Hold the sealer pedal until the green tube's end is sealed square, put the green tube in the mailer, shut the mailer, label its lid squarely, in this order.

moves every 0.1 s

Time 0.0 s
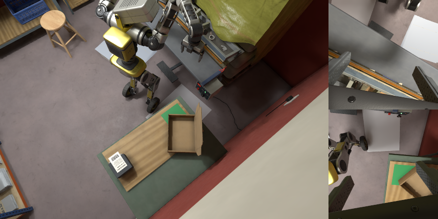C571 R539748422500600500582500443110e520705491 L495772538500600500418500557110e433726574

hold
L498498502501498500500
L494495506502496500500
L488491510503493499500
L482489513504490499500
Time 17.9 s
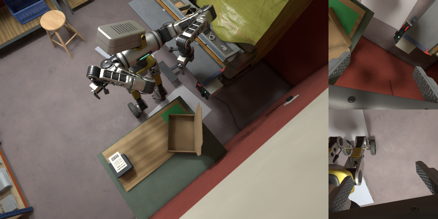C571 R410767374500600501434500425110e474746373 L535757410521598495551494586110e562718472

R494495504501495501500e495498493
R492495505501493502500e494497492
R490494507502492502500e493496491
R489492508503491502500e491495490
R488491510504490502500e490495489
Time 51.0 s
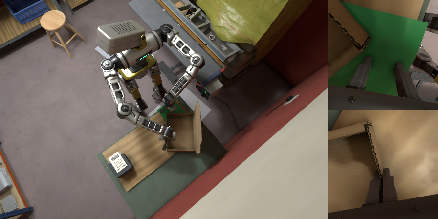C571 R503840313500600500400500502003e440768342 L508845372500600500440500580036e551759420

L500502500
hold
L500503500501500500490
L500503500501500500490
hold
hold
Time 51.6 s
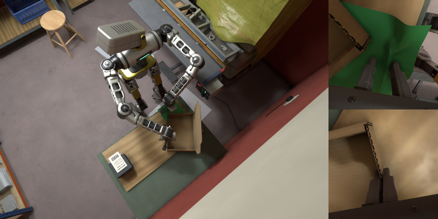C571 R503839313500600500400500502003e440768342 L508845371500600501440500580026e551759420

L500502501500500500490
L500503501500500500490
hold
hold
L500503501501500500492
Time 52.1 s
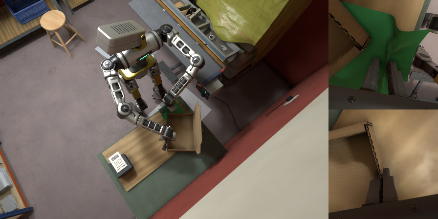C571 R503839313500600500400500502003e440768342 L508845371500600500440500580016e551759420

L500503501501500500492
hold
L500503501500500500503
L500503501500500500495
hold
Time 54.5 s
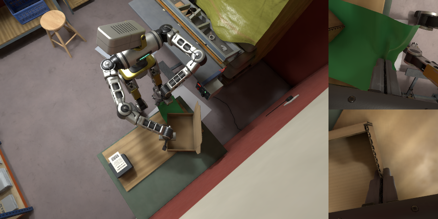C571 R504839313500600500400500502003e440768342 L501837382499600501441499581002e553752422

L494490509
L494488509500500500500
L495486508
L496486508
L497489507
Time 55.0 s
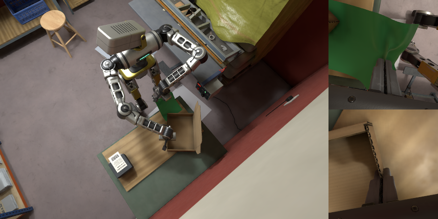C571 R504839313500600500400500502003e440768342 L498830387500600500441499581002e553748424

L498491505
L498494504
L499496502
L500498501
hold
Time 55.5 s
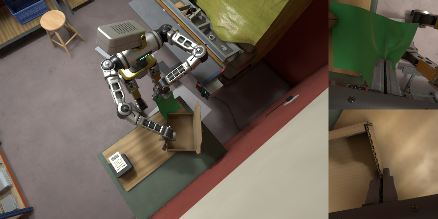C571 R504840313500600500400500502003e440768342 L498827388499600501441499581002e554746425

hold
hold
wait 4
L501497500
L502494500
L502490500500501500500
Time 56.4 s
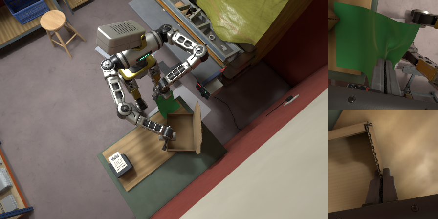C571 R504840313500600500400500502003e440768342 L498827388499600501441499581002e554745425

R500500500500500500532 L501487501
L502484500500501500500
L504483500500501500500
L504482499500502499500
R500499500 L504483499500503499500
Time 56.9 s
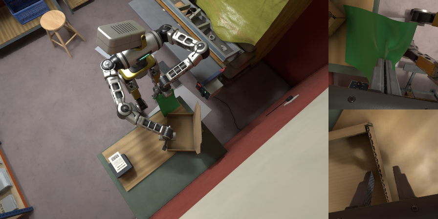C571 R504840313500600500400500502035e440768342 L499818388500600500443500582002e555741428

R500495500 L505484499500503500500
R500489500 L505484501500504500500e503490508
R500481500 L506484501500505500500
R500475499 L507485500500506500500
R499470500 L508487501500508500500
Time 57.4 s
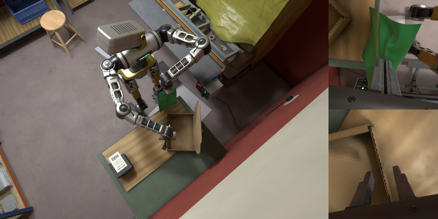C571 R503832312500600500400500502035e439764342 L502809388500600500450500587002e557737432

R497467503500499500500 L507488503500509500500
R494467506500496500500 L507490503500509500500
R491470509500494500500 L507491503500508500500
R488473513501492500500 L507492503500508500500
R485475517501491500500 L507492502500509500500
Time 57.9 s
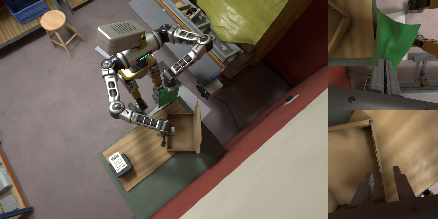C571 R500816316501600500400501493035e431755340 L506804390500600500464500593002e560736436

R482477519500489501500 L507492502500509500500
R482479519500488501500 L507492502500509500500
R483480519501488500500 L506492503500509500500
R484482519501487500500 L507492503500509500500
R484486519500487501500 L507492503500509499500
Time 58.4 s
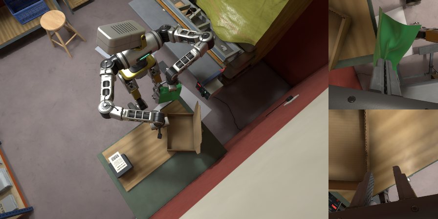C571 R490804326500600500404500472035e419749339 L510799391500600500481500598002e562736440

R486489519500487501500 L507492502500509499500
R488492519501486500500e486493501 L508492502500509500500
R489493519501486500500 L509491503501508500500
R490494518500487500500 L508491503501508500500
R489493518500487500500 L507491502500509500500
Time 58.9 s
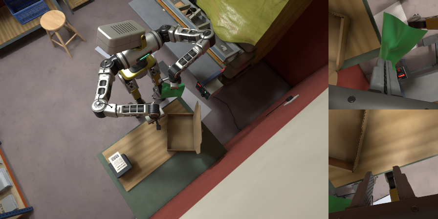C571 R484800337500600500414500449035e412746339 L514795392500600500497500600002e564735444

R489493518500486500500 L507492501500509500500
R490494518501487501500 L507492501500509500500
R491495515501488501500 L506493501500508500500
R493496512500490500500 L505494501500506500500
R495497510500493500500 L504496501500504500500e500496505
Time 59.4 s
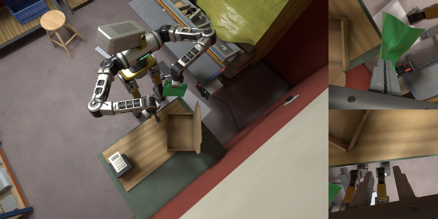C571 R479797345500600500428500430035e407746339 L518791393500600500512500599002e566735447

R497498507500495500500 L503497502500503500500
hold
R500499501
hold
R500500500
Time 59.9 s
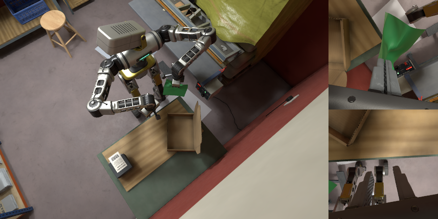C571 R478796347500600500431500427035e406745339 L518790393500600500514500599002e566734448

hold
B499500500
B490500500
B476500500
B460500499
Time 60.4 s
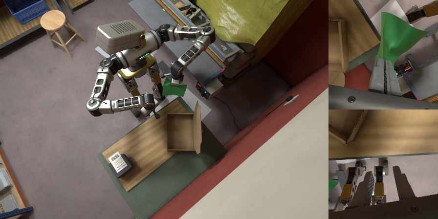C571 R476796350500600500431500427035e404746343 L516790396500600500514500599002e563735451

B449500499
B444500499
B446500500
B453500500
B464500500
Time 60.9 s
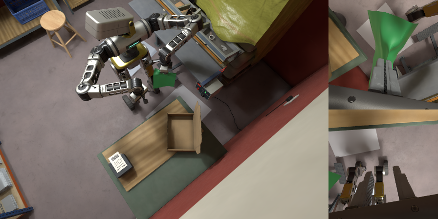C571 R459796373500600500431500428035e387746365 L499790419500600500515500599002e547734473

B480500500
hold
B501500502
B502500505
B500500509
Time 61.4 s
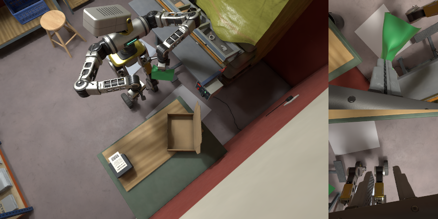C571 R457796377500600500432500427035e385746369 L497790423500600500514500599002e544734478

B500500512
B499500514
B499500515
B499500516
B500500517
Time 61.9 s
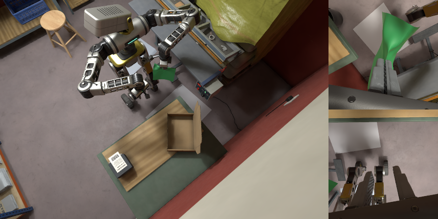C571 R462796379500600500435500424035e391746367 L500790427500600500509500600002e544734484

B500500516
B500500515
L500500500 B500500513
B500500511
B500500508
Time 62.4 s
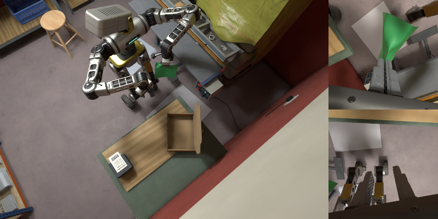C571 R468796381500600500440500420035e397746365 L503790431500600500503500600002e544734490

B500500506
hold
hold
hold
B500500501
B500500502
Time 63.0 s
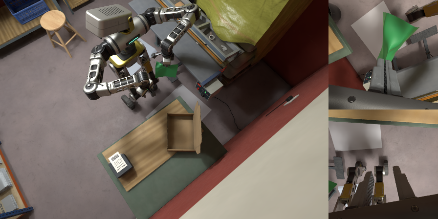C571 R469796381500600500441500420035e399746365 L504790432500600500502500600002e544734492

B500500503
B500500504
B500500504
B500500504
B500500505
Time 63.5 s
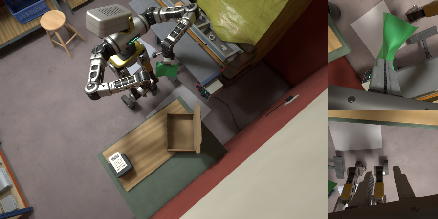C571 R470796382500600500442500419035e400746365 L504790433500600500501500600002e544734493

B500500506
B500500506
B500500506
B500500507
B500500507
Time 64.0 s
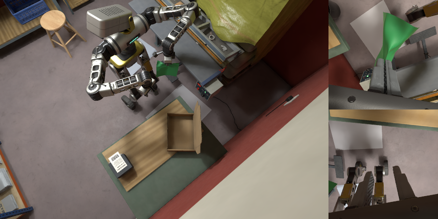C571 R473796383500600500443500418035e403746364 L505790435500600500499500600002e543734496

B500500507
B500500508
B500500508
B500500509
B500500509
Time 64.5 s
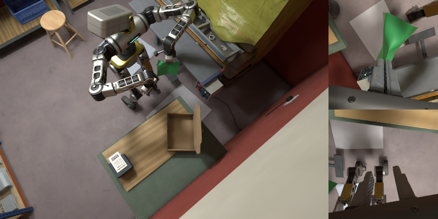C571 R476796384500600500446500416035e407746363 L507790437500600500496500600002e543734499

B500500509
B500500508
B500500509
B500500509
B500500509
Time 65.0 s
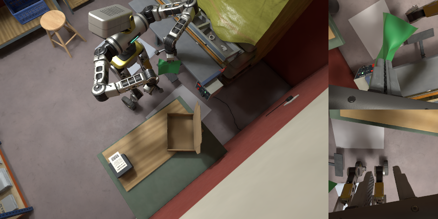C571 R479796386500600500449500414035e411746363 L508790440500600500492500600002e542734503

B500500509
B500500509
B500500509
B500500509
B500500509
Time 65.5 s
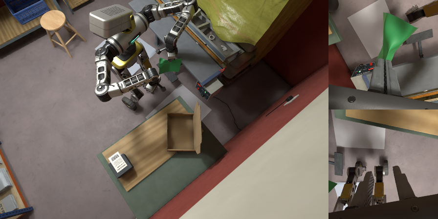C571 R482796387500600500452500412035e415746362 L510790442500600500489500599002e542734507

B500500508
B500500508
B500500507
B500500507
B500500507
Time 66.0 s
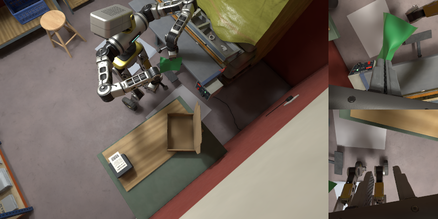C571 R485796389500600500454500411035e419746362 L511790445500600500486500599002e541734510

B500500507
B500500506
B500500505
B500500505
B500500505
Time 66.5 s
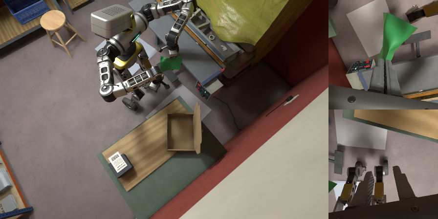C571 R487796390500600500456500410035e421746361 L512790446500600500484500599002e541734513

B500500504
B500500503
B500500503
hold
B500500502
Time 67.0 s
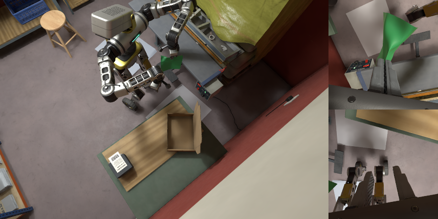C571 R488796391500600500457500410035e423746361 L512790447500600500483500599002e540734514

hold
hold
B500500501
B500500503
B500500506
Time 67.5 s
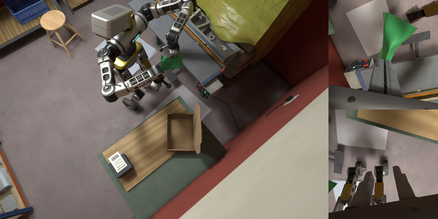C571 R489796391500600500458500409035e424746361 L513790448500600500482500598002e540734515

B500500509
B500500512
B500500513
B500500514
B500500516
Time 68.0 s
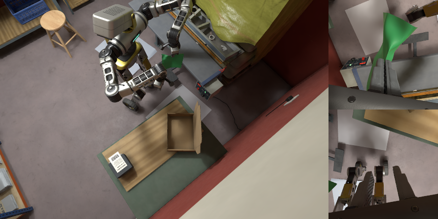C571 R494796394500600500462500407035e429746361 L514790452500600500477500597002e539734519

B500500517
B500500517
B500500517
B500500516
B500500515
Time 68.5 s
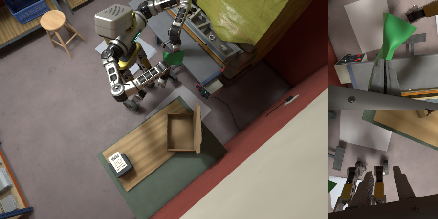C571 R499796399500600500468500405035e437746361 L516790457500600500471500596002e536734526

B500500514
B500500513
B500500510
B500500508
B500500505
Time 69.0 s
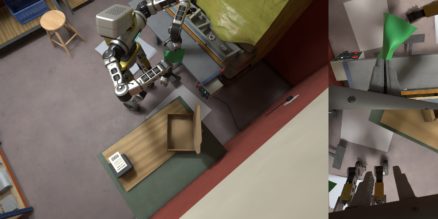C571 R502796401500600500472500404035e442746362 L517790461500600500468500595002e534734531

B500500503
B500500505
B500500515
B500500529
R501500501 L501500501 B500500544
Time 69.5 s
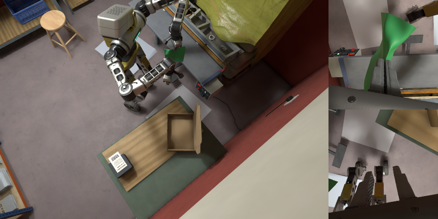C571 R506796405500600500476500403035e448746363 L518790465500600500463500593002e532734536

B500500556
L500500501 B500500565
R500500501 B500500570
L500500501 B500500573
B500500572
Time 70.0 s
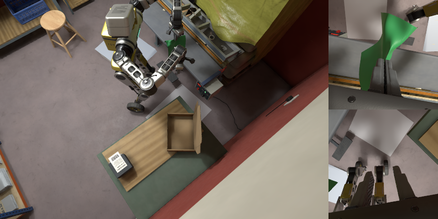C571 R525796429500600500503500400035e477745371 L520790490500600500440500580002e517735559

B500500568
B500500561
B500500551
L500500499 B500500538
R500500499 B500500523
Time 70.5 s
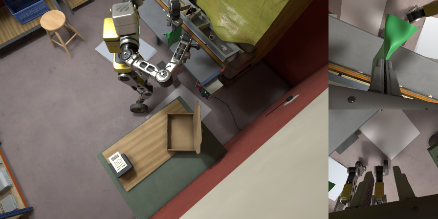C571 R534796448500600500522500402035e499745383 L518790507500600500426500567002e499735576

hold
R500500498 L500500498
hold
L500500500
hold
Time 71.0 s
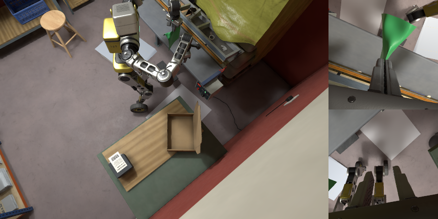C571 R534796448500600500523500403035e501746384 L517790507500600500425500567002e498735576

hold
hold
hold
hold
R501502501501499500505 L501500500500502500500
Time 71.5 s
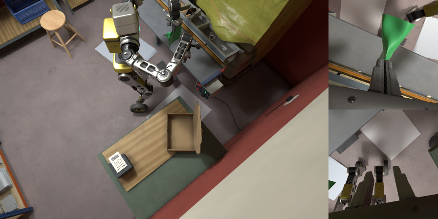C571 R534796448500600500523500403035e501746384 L517790507500600500426500567002e498735577

R501504501501499499506 L502501500500506500500
R502506502502498498500 L504502501500509500500
R503507503503498498504 L505503503500511500500
R504509503504497498500 L506504504500513500500
R505510504504497497505 L507504503500515500500
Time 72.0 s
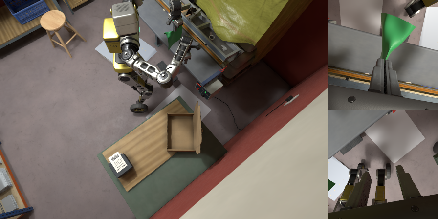C571 R535800449503600505527504404050e500748383 L520792508500600500440500580002e499737577

R505511504504497497500 L507504503500516500500
R505510503504497497505 L507504503500516500500
R504511503504497497500 L507504502500516500500
R504511504504497497504 L506504501500516500500
R504511504504497497500 L506504502500516500500
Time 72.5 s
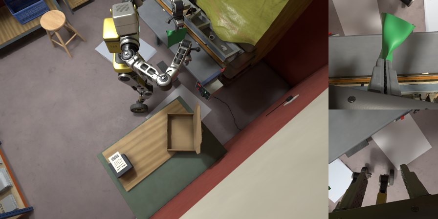C571 R538806451508599513533510406059e499752381 L524794509500600500467500594002e500740578

R504510503504497497505 L507504503500516500500
R504510504504497497500 L507504503500516500500
R504511504504497497505 L507505503500516500500e500502501
R504511504504496498500 L507506504500515500500
R504511503503497498504 L507505504500515500500
